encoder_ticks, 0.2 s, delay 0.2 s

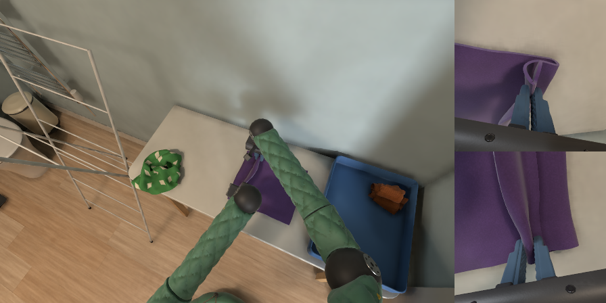R joints 47 5 -64 62 43 -85 49, 830 105 24, 0 0 -100, 0 100 0, 12. L joints 0 -4 -18 107 -27 -94 15, 640 114 53, 31 30 -90, -10 95 28, 5. Torso joints 933. Base. Camera 368 -44 953, 41 27 -87, 43 -90 -8
2586,2100,1315,2752,2537,1079,2607,12,2043,1999,1846,3270,1743,977,2221,5,933,0,0,2048

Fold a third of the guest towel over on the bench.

2588,2097,1315,2751,2536,1076,2609,7,2045,2016,1868,3294,1762,964,2197,0,933,0,0,2048
